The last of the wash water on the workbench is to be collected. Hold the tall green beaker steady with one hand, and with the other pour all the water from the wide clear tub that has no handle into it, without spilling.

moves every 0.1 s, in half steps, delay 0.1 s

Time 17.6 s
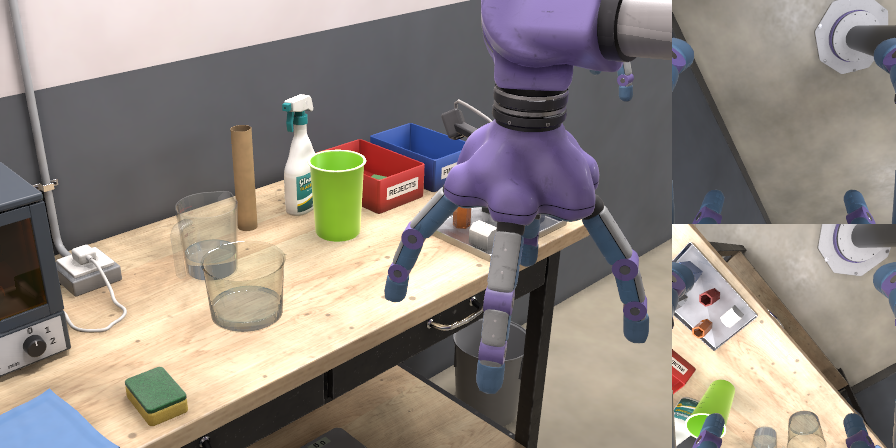C526 R595602595500600500431500427195t500390679i609500679m500609679r391500679 L537602414500600500533500594196t500610679i610500679m500390679r390500679

hold
R489500500497500503500 L495500504503496497500
R475502503493498510500 L490498511507490492500
R451504504488498517500 L480498520515482484500
R432506505483498525500 L474500529520474476500
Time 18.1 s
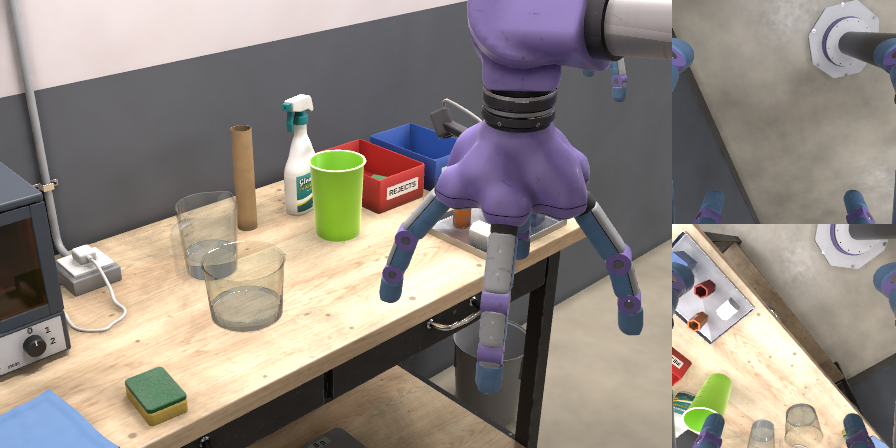C526 R590603596494600495432492427195t500390679i609500679m500609679r391500679 L535602416506600506526493596196t500610679i610500679m500390679r390500679

R410506505477500532500 L465504538527468468500
R397508509472500539500 L461508549532462464500
R390510508469502543500 L456514553534460463500
R388512509468504545500 L456518553535460460500
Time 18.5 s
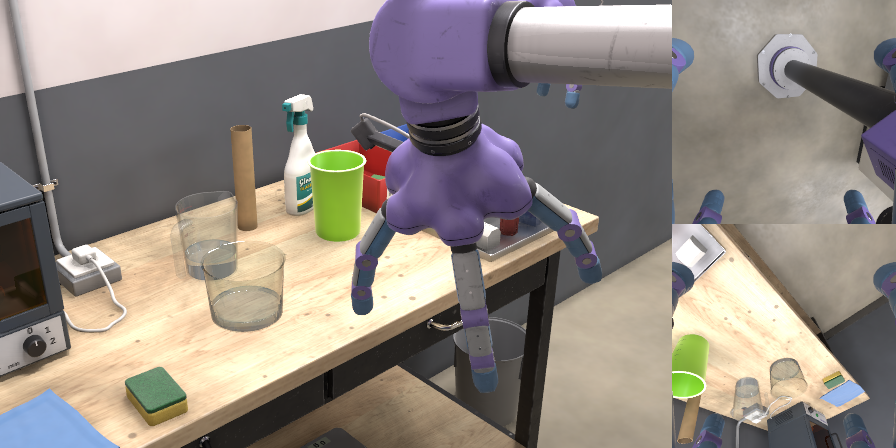C526 R568604596469592476439461431195t500390679i609500679m500609679r391500679 L527603427526591532494469595196t500610679i610500679m500390679r390500679

R387516512467508548500 L456522553535460460500
R388520514465510549500 L457526550535460460500
R394526517464514547500 L461528549535460460500
R401532519463516545500 L461530544535460460500
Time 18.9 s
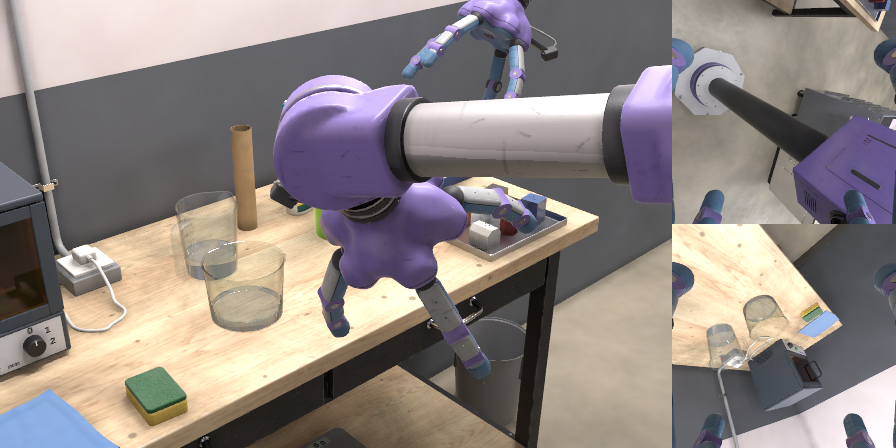C526 R543608598440568458453427450195t500390679i609500679m500610679r391500679 L518608439537569562456454577196t500610679i610500679m500390679r390500679

R417534516468518541500 L466528537532464464500
R437534515475518533500 L474522529525470469500
R450530512478516530500 L481518526521476473500
R454530510479516527500 L482518523520478476500
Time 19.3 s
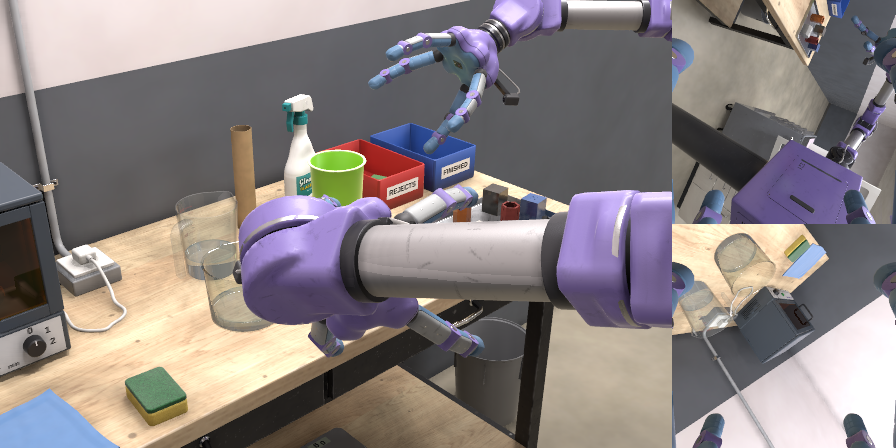C526 R529614601421541454469409472195t500390679i609500679m500609679r391500679 L512612446535545582429456555196t500610679i610500679m500390679r390500679

R460532509482518523500 L482518519518478477500
R470532507483516521500 L485516516516480477500
R476530506485516520500 L487514515515480480500
R478532510484518518500 L485514516516480477500
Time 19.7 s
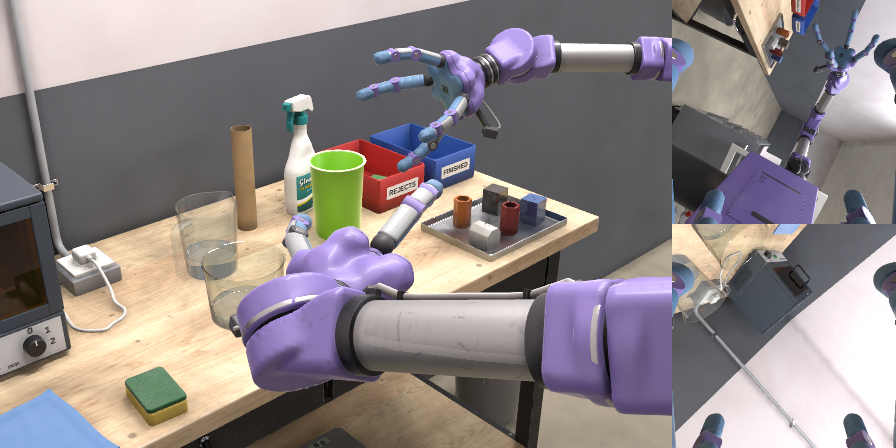C526 R521620603411522460482402487195t500390679i609500679m500609679r391500679 L508615450528529592415464538196t500610679i610500679m500390679r390500679

R482532508482522519500 L482514515517478475500
R483536512481526522500 L481516517518476472500
R484538514481526522500 L481516517519476469500
R489534514479528521500 L481516515522474466500
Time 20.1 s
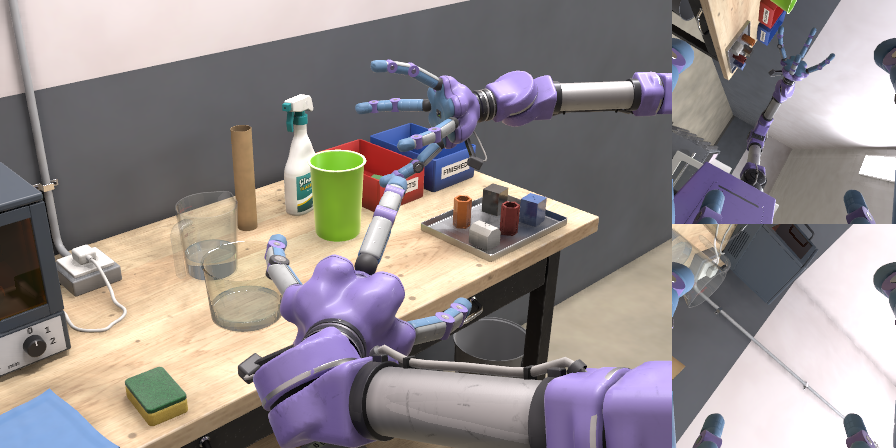C526 R517627606403503474496400503195t500390679i609500679m500609679r391500679 L504617454517510598404479518196t500610679i610500679m500390679r390500679

R493532519479532521500 L480516518523474463500
R498532521478538519500 L479514516524472461500
R502532530475542518500 L477516517522472457500
R506532537474542516500 L479516516526472455500
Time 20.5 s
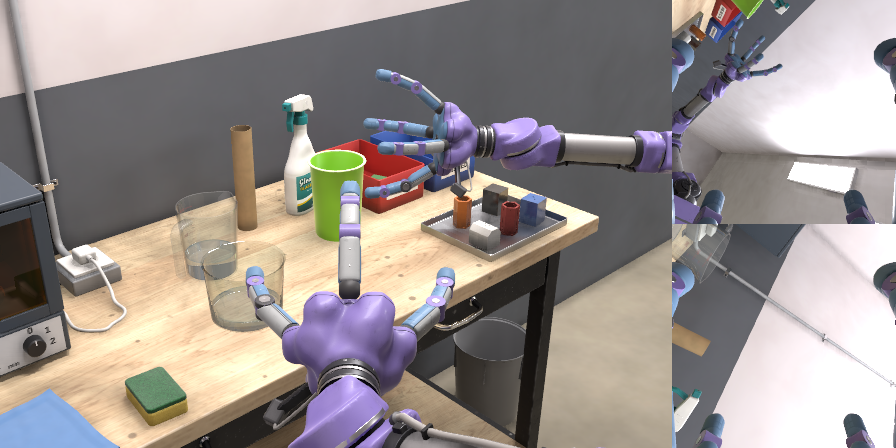C526 R516634612401487502514403519195t500390679i609500679m500609679r391500679 L499620457497491600400508498196t500610679i610500679m500390679r390500679

R508530542473542512500 L481514515526474455500
R508534547471542509500 L481512515523476454500
R507542550468542506500 L480512514526476451500
R503550556464542503500 L479512516528476446500
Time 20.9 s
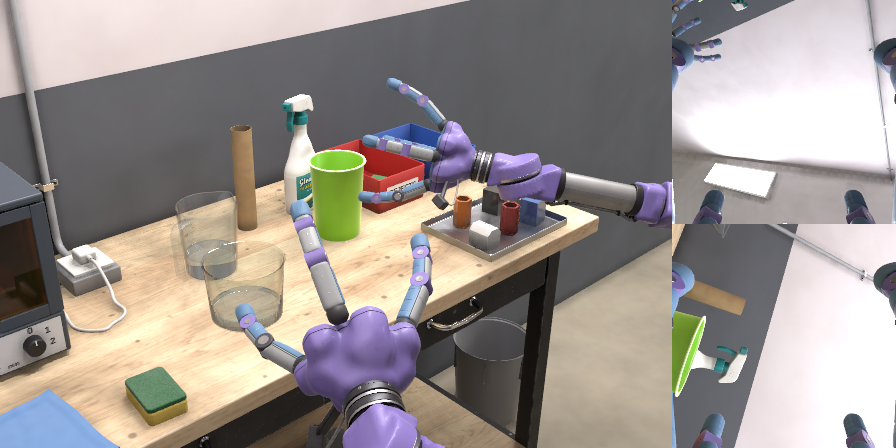C526 R518641623408484535528410533195t500390679i610500679m500609679r391500679 L494622460473477593411544485196t500610679i610500679m500390679r390500679

R495562557460540498500 L481510517529480443500
R486572552456538496500 L483508521529482443500
R479574540457530493500 L485506520529484443500
R475566527462522493500 L486506522529488443500
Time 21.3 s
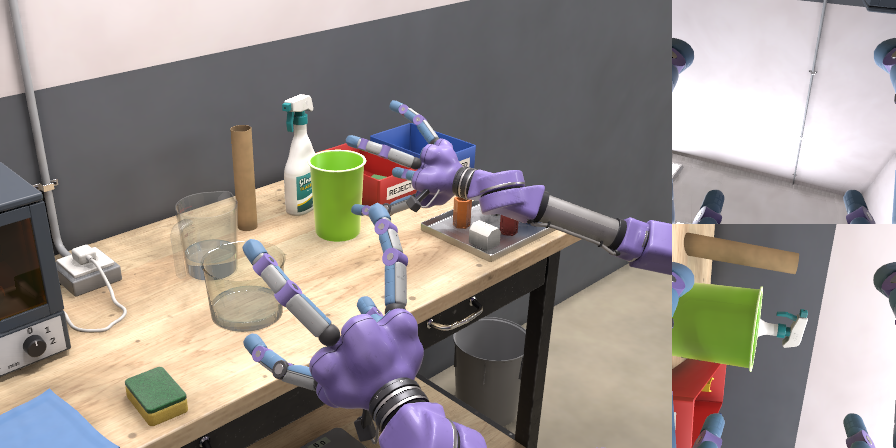C526 R516657635421501561537422550195t500390679i610500679m500609679r391500679 L489624463450473582440579489196t500610679i610500679m500390679r390500679

R479548516471514493500 L488504523523492450500
R485528507482508495500 L489504518519494459500
R490518502488504497500 L492504517517498464500
R492512501491502500500 L489506520519498460500
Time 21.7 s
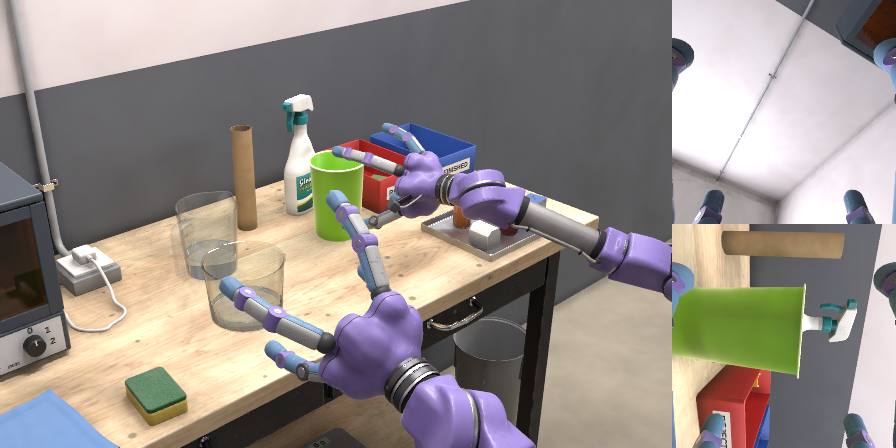C526 R513665637426514565538429559195t500390679i610500679m500609679r391500679 L487626467438478575470595502196t500610679i610500679m500390679r390500679

L484512527522500451500
L481518535524502441500
L476524539523504439500
L473528543522506437500
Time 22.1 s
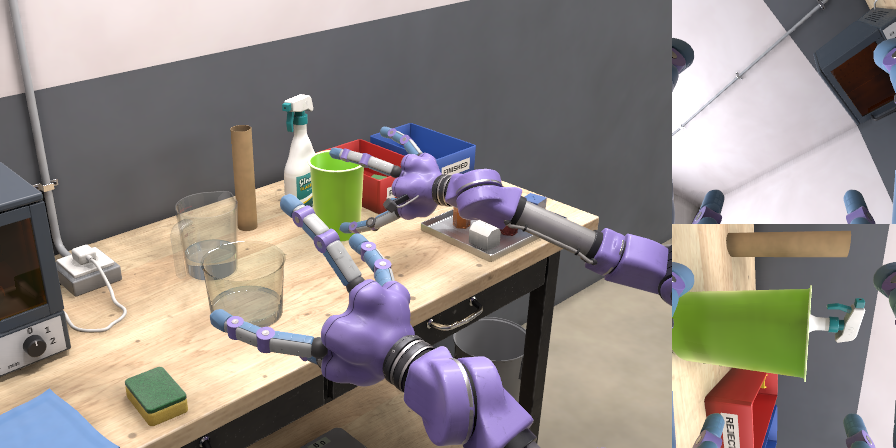C526 R512666637426515565539430560195t500390679i610500679m500609679r391500679 L482630474432491573510597521196t500610679i610500679m500390679r390500679

R498500501 L469532549520508438500
L466534557516510438500
L462536567513512437500
L460536577512512435500
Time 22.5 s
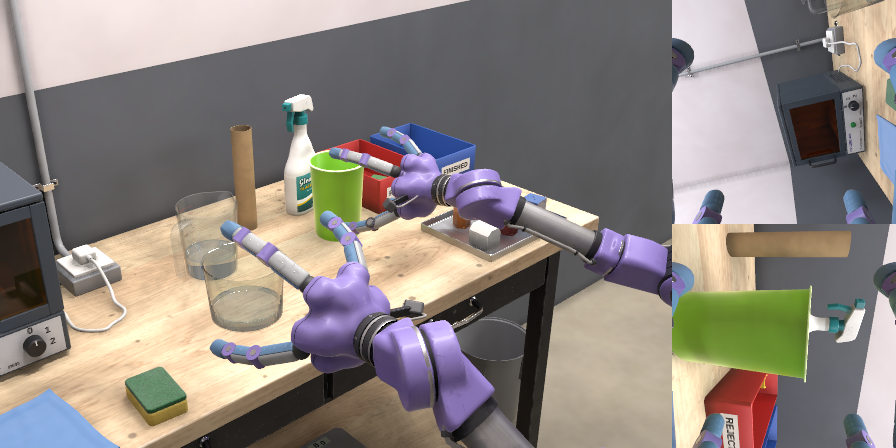C526 R512666637426515566539430560195t500390679i610500679m500609679r391500679 L475638486438511578554578532196t500610679i610500679m500390679r390500679

L460534586511512436500
L458532596508512435500
L457528603503512435500
L457522614501508434500
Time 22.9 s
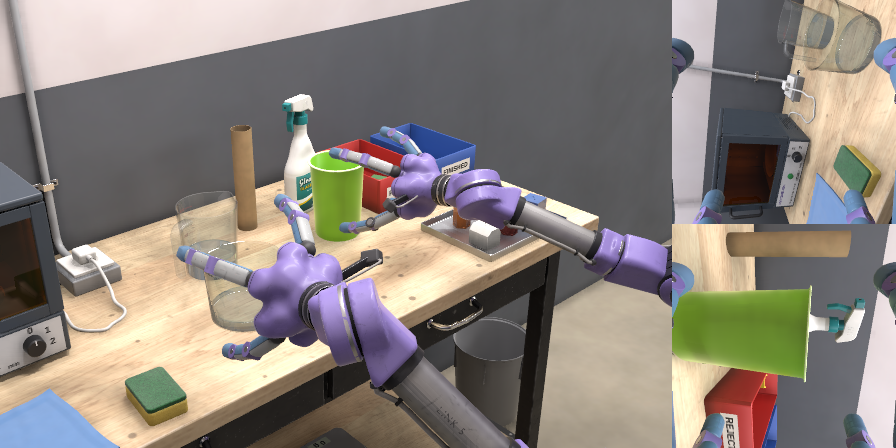C526 R512666637426515566539430560195t500390679i610500679m500609679r391500679 L466646507456530584586540531196t500610679i610500679m500390679r390500679

L460514621496504434500
L466510623492500433500
L471508621487494438500
L479506615485490443500
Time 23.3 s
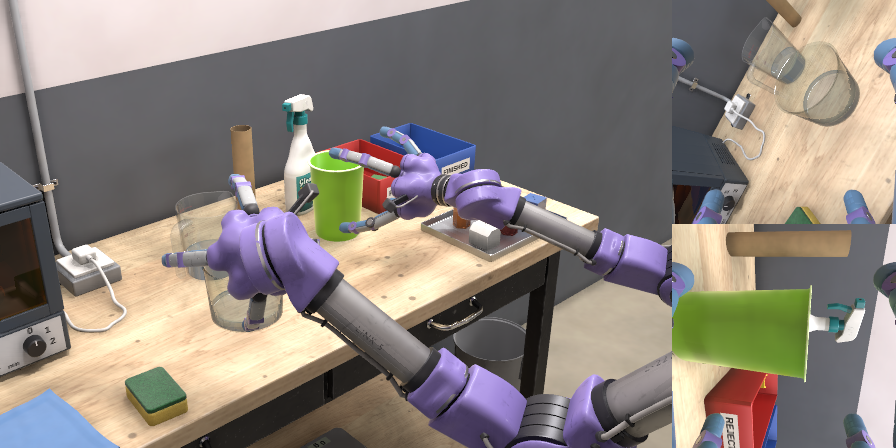C526 R512666637426515566539430560195t500390679i610500679m500609679r391500679 L459649534477550583595494530196t500610679i610500679m500390679r390500679

L485504603483484448500
L489504593481478454500
L492504585479474459500
L493506576479470463500
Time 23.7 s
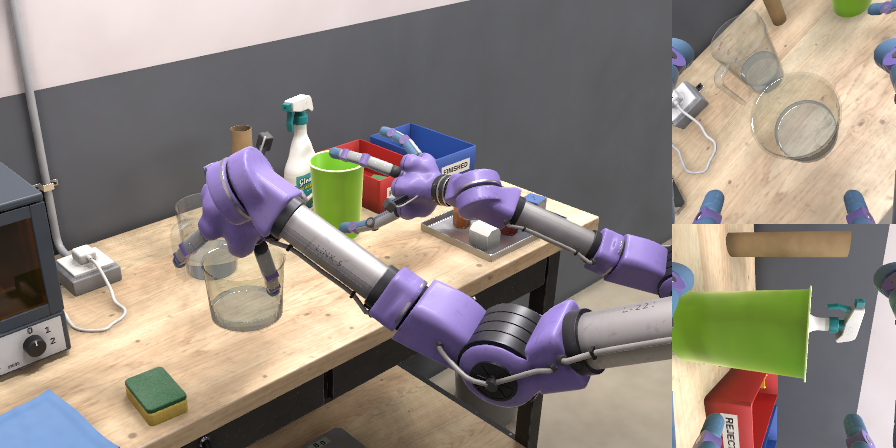C526 R512666637426515566539430560195t500390679i610500679m500609679r391500679 L457650555488567574583465544196t500610679i610500679m500390679r390500679

L493508567479466468500
L494510555480464474500
L495510542481464482500
L494508525486470489500
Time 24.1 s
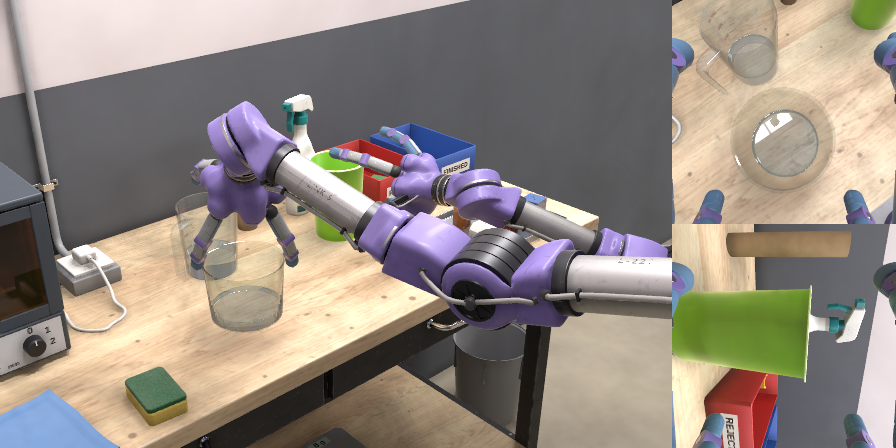C526 R512666637426515565539430560195t500390679i610500679m500609679r391500679 L456653567488579560560458568196t500610679i610500679m500390679r390500679

L493506514491480495500
hold
hold
hold
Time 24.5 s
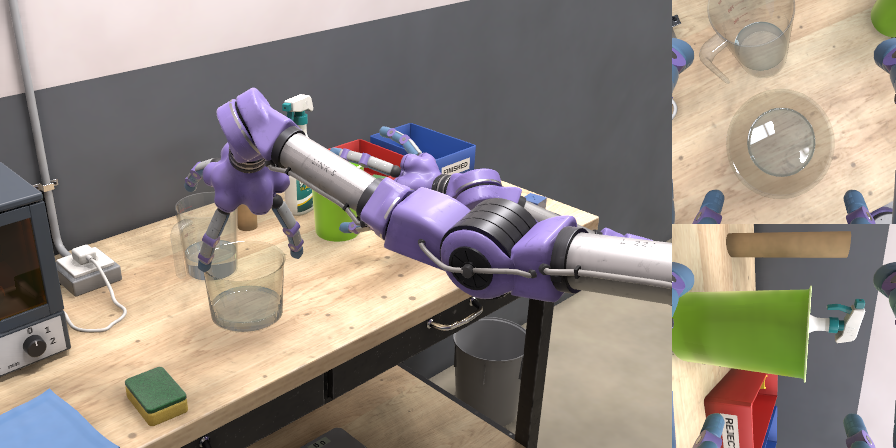C526 R512666637426515565539430560195t500390679i610500679m500609679r391500679 L456653569485582555553459575196t500610679i610500679m500390679r390500679

hold
hold
R496504506 L496510502500496500500
R490510511 L495522504500494500500
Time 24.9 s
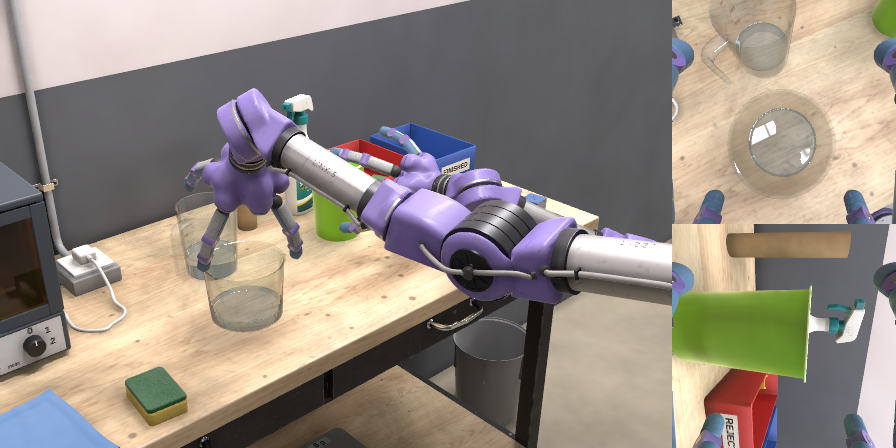C526 R512666638426515565539430560195t500390679i610500679m500609679r391500679 L455654569484582555552459575196t500610679i610500679m500390679r390500679

R480514520 L496536506500492500500
R474518525 L495546504500492500500
R469522529 L495554504500494500500
R468526532 L497558503
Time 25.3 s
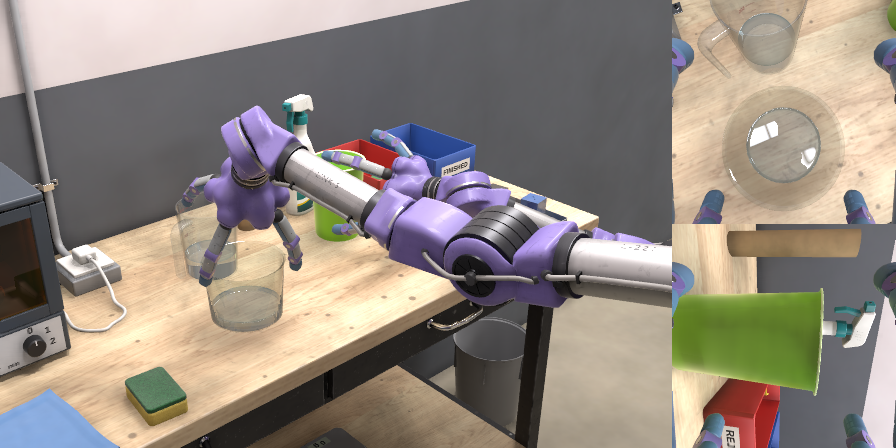C526 R506670643426515565539430560195t500390679i610500679m500609679r391500679 L454663570481582554548459578196t500610679i610500679m500390679r390500679

R467526533 L500560500
R464526532 L499560498
R466524531 L498558501
R469522529 L500556500
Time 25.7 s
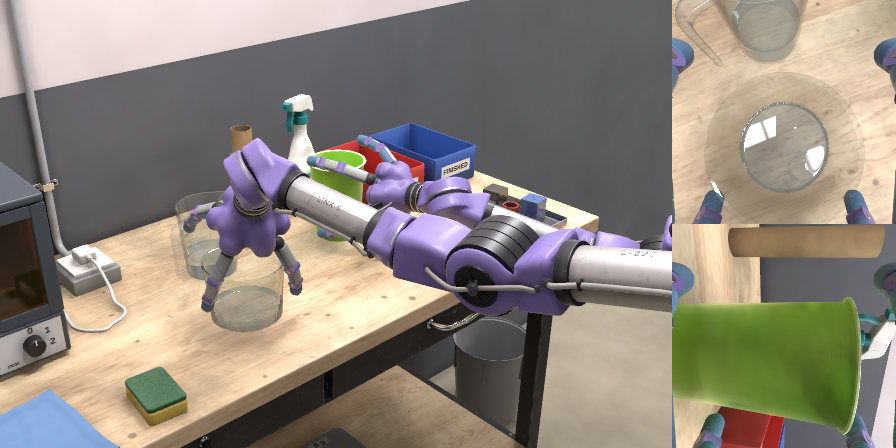C526 R499675650426515565539430560195t500390679i610500679m500609679r391500679 L454676570481582554548459578196t500610679i610500679m500390679r390500679

R475518522 L500546500
R481514515 L500536500
R487510510 L500522500
R493504508 L500512500
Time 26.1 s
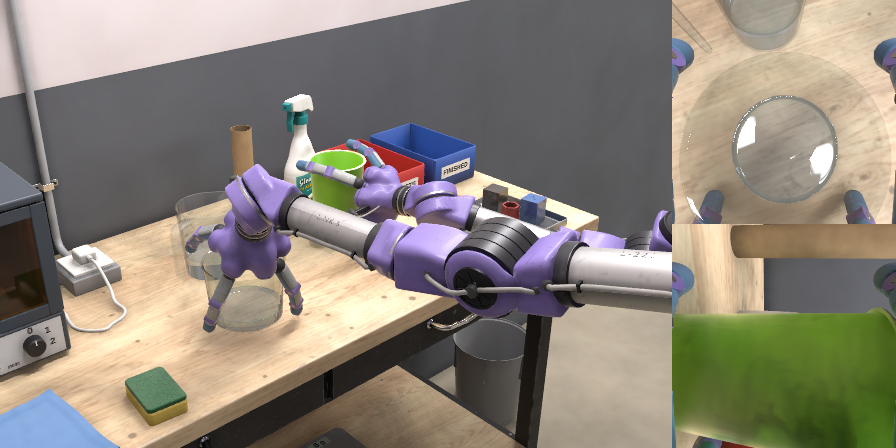C526 R494678654426515565539430560195t500390679i610500679m500609679r391500679 L454685570481582554548459578196t500610679i610500679m500390679r390500679

L500504500
hold
hold
R500504500t500505500i495500500m500495500r505500500 Lt500495500i495500500m500505500r505500500
R500510500t500511500i489500500m500489500r511500500 Lt500489500i489500500m500511500r511500500
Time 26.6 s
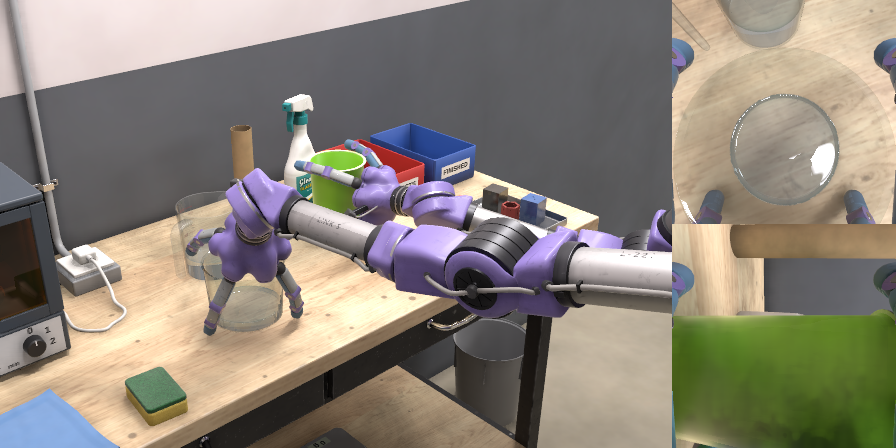C526 R494679654426515565539430560195t500390679i609500679m500609679r391500679 L454685570481582554548459578196t500610679i610500679m500390679r390500679

R500512500t500503501i495500502m500495502r505500502 Lt500497501i495500502m500505502r505500502
R500512500t500508502i488500503m500488503r512500503 Lt500492502i487500503m500513503r513500503
R500510500t500506499i492500499m500492499r508500499 Lt500494499i492500499m500508499r508500499
R500508500t500508499i493500498m500493498r507500498 Lt500492499i493500498m500507498r507500498
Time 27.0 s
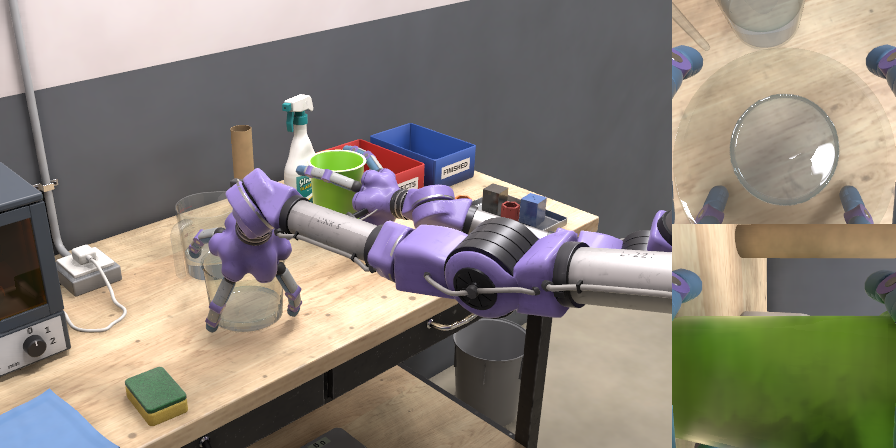C526 R494681654426515565539430560178t500400681i598500681m500598681r402500681 L454685570481582554548459578178t500600681i598500681m500402681r402500681

Rt500506499i508500498m500497498r503500498 Lt500494499i502500498m500498498r498500498
Rt500505501i492500501m500492501r507500501 Lt500495501i492500501m500508501r508500501
Rt500511502i479500502m500482502r518500502 Lt500501500i496500500m500504500r504500500
Rt500500499i498500499m500497499r503500499 Lt500499499
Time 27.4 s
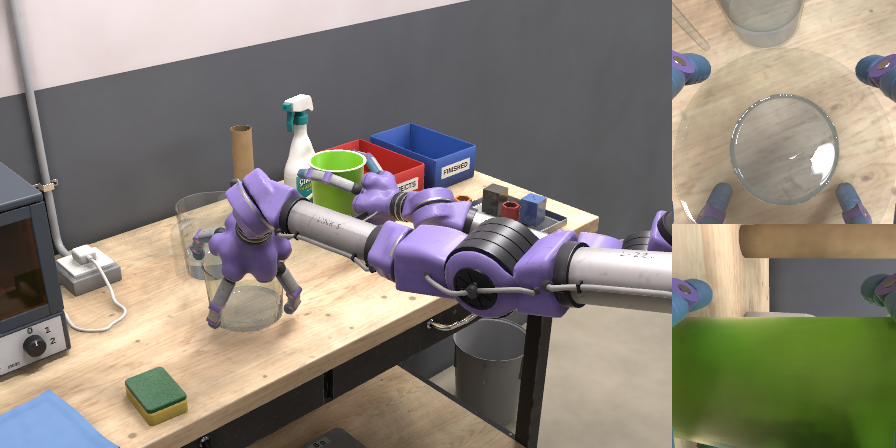C526 R494682654426515565539430560161t500409680i593500680m500589680r411500680 L454685570481582554548459578163t500592680i591500680m500409680r409500680

Rt500500499i508501499m500505499r500500499 Lt500497499i498500499m500502499r502500499
Rt500498499r500500499 Li497500499m500503499r503500499
Rt500503499i505501499r503500499 Lt500496500i496500500m500504500r504500500
Rt500506499 Lt500501500i501500500m500505500r505500500
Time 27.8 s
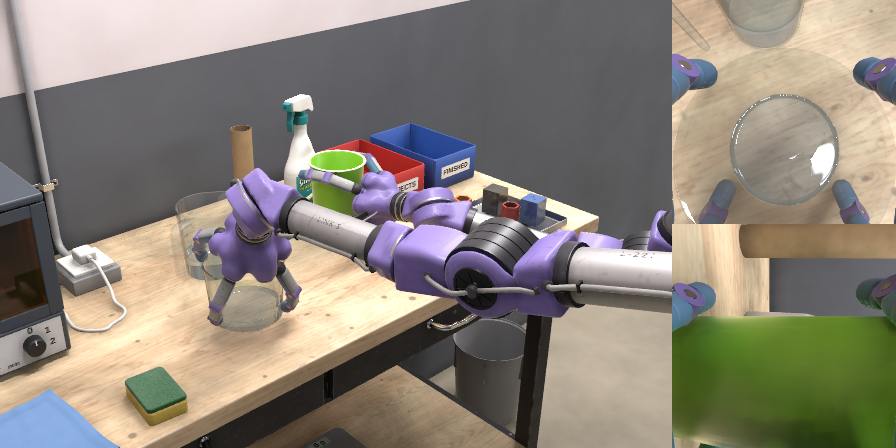C526 R494682654426515565539430560161t500411679i596500680m499591679r416500679 L454685570481582554548459578158t500590679i587500679m500413679r413500679

Rt500506500i501500500r504500500 Li501500500m500501500r505500500
Ri501500500r505500500 Lt500494501i491500501m500508501r508500501
Rt500501500r505500500 Lt500483501i478500500m500520500r519500500
Rr505500500 Lt500475500i466500498m500533498r532500498
Rr500500499 Lt500475500i468501498m500534498r534500498
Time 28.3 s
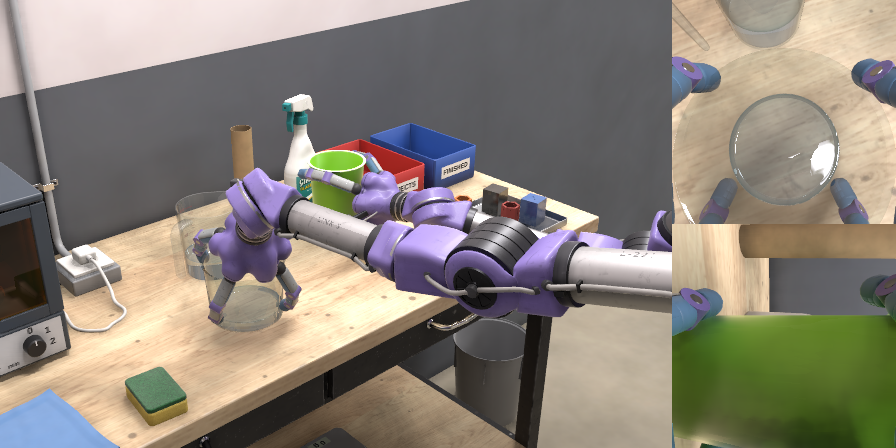C526 R494682654426515565539430560155t500417679i597500679m499592679r422500679 L454685570481582554548459578153t500588679i581498679m501415679r416500679

Rt500501500r499500500 Li473503499m499534498r534500498
Rt500502501i492500502m501492501r508500500 Lt500478500i478504499m498534498r535500498
Rt500511501i478500503m501479501r522500499 L498502501i477505499m497534498
Rt500519500i466500502m500467500r533500496 Lm496534498r534500498
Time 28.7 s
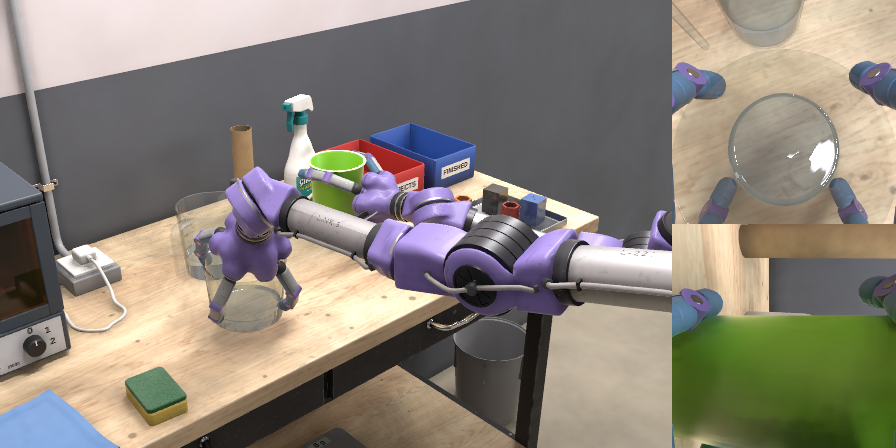C526 R494682654426515565539430560146t500419679i591500680m500585680r425501679 L454685570482582554547459578152t500587679i578498679m502416679r416499679

Rt500520499r531498495 L498502501501500502500
Ri480504500m502481499r530494494
Rt500515498i486507500m506485499r530489494 Lt500477500i475505499m494536497r536500497
R499494498t500515498i488509500m507486499r530486493 L498496501t500476500i474506499m494537497r537500497
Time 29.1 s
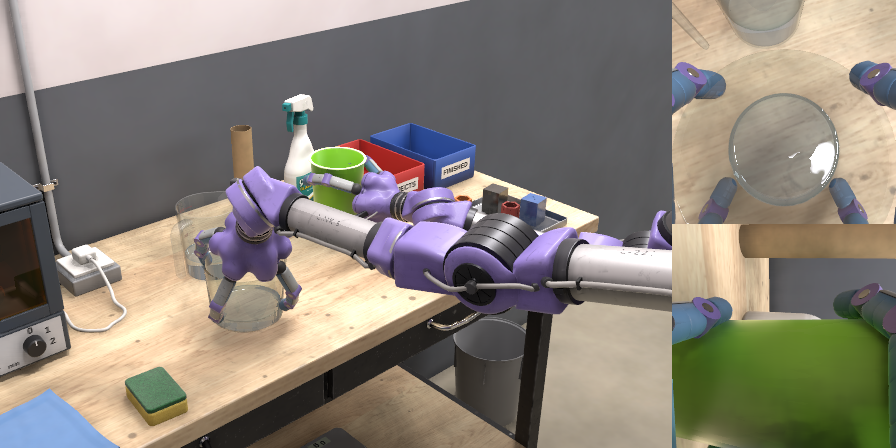C526 R494682654426515565539430560124t500427679i575495681m495571680r432507678 L454685570481582554547460578152t500587679i578498679m501416679r416499679

R498486496r530484494 L497488499
R497478488r530483494 L495470498t500476500i474506498m493538497
R492472473i488508500m506486499r530482493 L493454494502502504500
R485468448500494500500r530480493 L486434484499510512500
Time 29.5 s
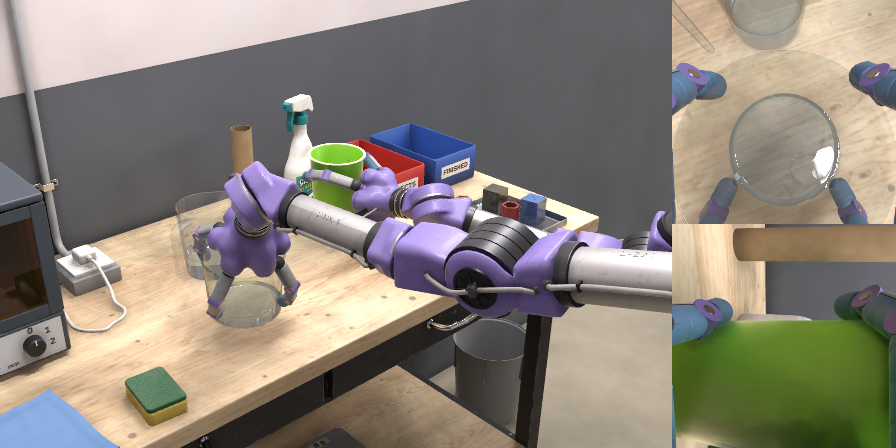C526 R493678651426515565539430560124t500427679i574497681m496570680r432506678 L453679569481582554548460578151t500586678i577498679m501416679r416499679

R476466427500484500500t499514499i489509500r529479493 L478424475494518520500
R472468418500478500500t499515499r528478494 L474420472494522525500i476507498m493538497r539500496
R466472415500476500500t499514499m507487499r528477493 L477430473494522527500
R462480412500472500500 L477438473495522528500
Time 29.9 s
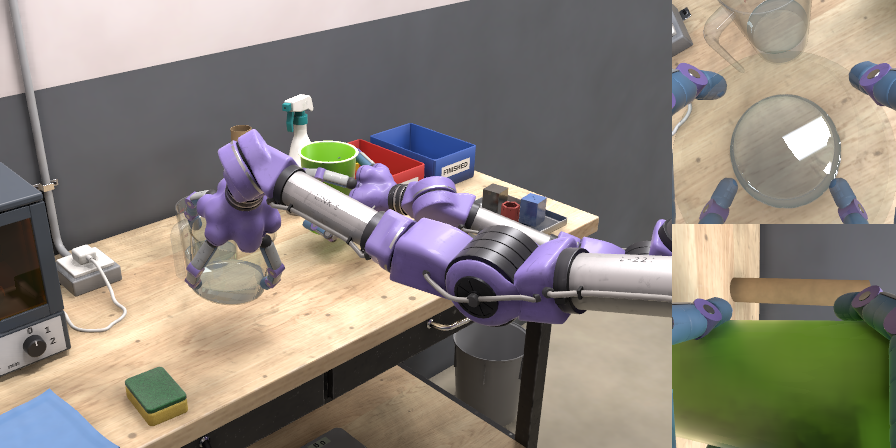C526 R487671634417516554530430565124t500427679i574497681m495570680r432505678 L448664564475580554565473571151t500586678i577498679m500416679r416500679

R460484413500470500500t499513499i490510500m508488499 L477442473497522528500
R458488416500468500500 L475446474497522528500i477508499m492537497r539499496
R455490415500466500500 L472450473499524527500
R455494415500464500500t499514499 L468454473501524526500
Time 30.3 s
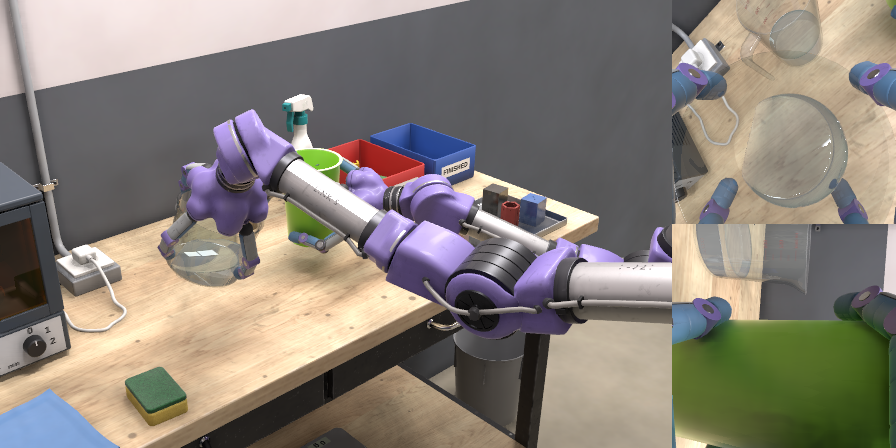C526 R478669614408516535514430570124t500426679i574497681m495569680r432504678 L443652558468576557581490558151t500586678i577498679m500416679r416500679

R454496418500462500500t499514499i490511500m509489500 L463454471502522528500t499476500m491537497r540498496
R454500418498462501500t499514499 L458458471503522527500
R453500416498462501500t498514499 L455460472505524526500t499476500i478509499r541498496
R452502414500462500500t498514499 L450460468505524526500
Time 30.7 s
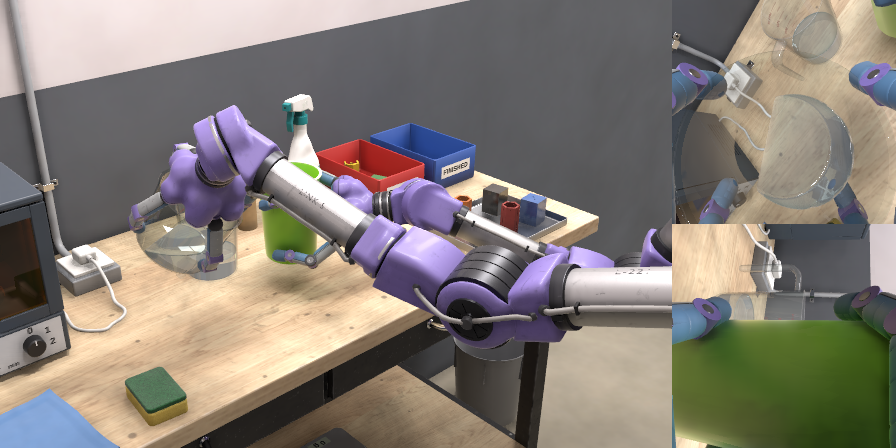C526 R468668595402516509496430571124t500426679i574497681m495569680r432504679 L434643552464568565590507543151t500586678i577498679m500416679r416500679

R453504416500462500500t498514499 L448458468508522527500
R453504416500462500500t498514499i491511500m510489499 L452458471508518523500t499476500i479508499m490537497r540497496
R452506414500464500500t498514499 L460458474506516519500t500471499i466501495m500541495r541500495
R455508415500466500500t498514499 L470464478504512514500
